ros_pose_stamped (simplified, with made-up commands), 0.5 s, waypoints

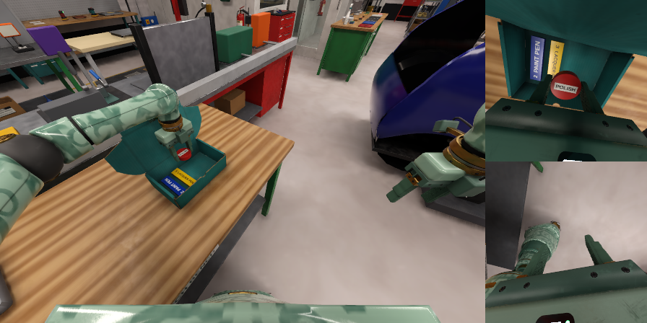R 316 -382 232, 1 -1 -100, -1 -100 1, 70. L 557 222 125, -2 0 -100, 80 -60 -1, 53. Base. Head 0 48. Camera 129 0 561, 66 0 -75, 0 -100 0
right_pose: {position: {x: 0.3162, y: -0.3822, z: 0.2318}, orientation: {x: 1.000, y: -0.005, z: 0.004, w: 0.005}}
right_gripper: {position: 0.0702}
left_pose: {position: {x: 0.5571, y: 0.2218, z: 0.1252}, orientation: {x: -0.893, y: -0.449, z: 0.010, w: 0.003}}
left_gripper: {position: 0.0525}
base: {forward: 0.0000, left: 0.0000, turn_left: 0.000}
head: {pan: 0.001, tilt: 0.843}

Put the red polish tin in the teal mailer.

right_pose: {position: {x: 0.3158, y: -0.3825, z: 0.2319}, orientation: {x: 1.000, y: -0.005, z: 0.004, w: 0.004}}
left_pose: {position: {x: 0.6157, y: 0.1967, z: 0.1140}, orientation: {x: -0.893, y: -0.450, z: 0.001, w: -0.001}}
left_gripper: {position: 0.0481}
base: {forward: 0.0003, left: 0.0001, turn_left: 0.000}
